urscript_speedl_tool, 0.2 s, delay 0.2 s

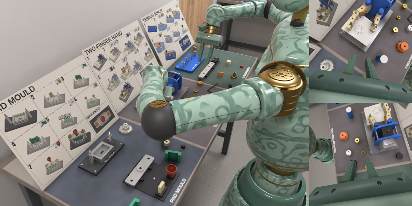R 230 586 1154, -21 89 -41, -88 1 48, 30. L 11 645 877, 5 88 47, 99 0 -11, 28. Base. Camera 1539, 0 58 81, 100 0 0

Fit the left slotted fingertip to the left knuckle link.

speedl(in_tool([0.000, 0.000, 0.000, 0.00, 0.00, 0.00]), a=5) # right
rq_move(186) # right
speedl(in_tool([-0.169, 0.060, -0.083, 0.18, -0.10, -0.31]), a=5) # left
rq_move(190) # left
set_base([0.000, 0.000, 0.00])
